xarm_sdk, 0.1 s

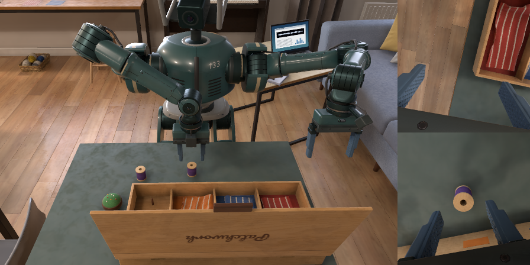R 344 -18 82, 0 1 -100, 0 100 1, 58. L 462 358 202, 17 0 -98, 0 -100 0, 100. Base. Camera 1060 -9 746, -79 1 -62, 2 100 0
right.set_servo_cartesian([344.2, -18.4, 82.2, 179.7, 0.2, 179.9])
right.set_gripper_position(451)
left.set_servo_cartesian([461.6, 357.7, 201.7, -179.9, -10.1, 0.1])
left.set_gripper_position(775)
base.move(0.0, 0.0, 0.0)

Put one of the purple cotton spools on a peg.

right.set_servo_cartesian([345.3, -18.5, 76.2, 179.7, 0.2, 179.9])
base.move(0.0, -0.1, 0.0)
